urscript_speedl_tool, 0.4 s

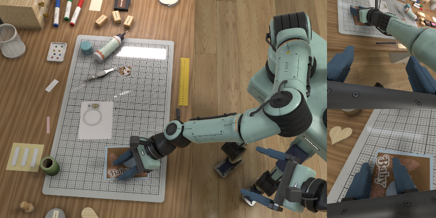R -104 995 294, -76 58 -29, -36 0 93, 39. L 235 760 222, -66 56 50, 36 -35 87, 94. Camera 1771, 2 89 45, 100 -3 0

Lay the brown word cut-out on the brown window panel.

speedl(in_tool([0.045, -0.001, -0.062, 0.00, 0.00, 0.00]), a=5) # right
rq_move(104) # right
speedl(in_tool([0.000, 0.000, 0.000, 0.00, 0.00, 0.00]), a=5) # left
rq_move(0) # left
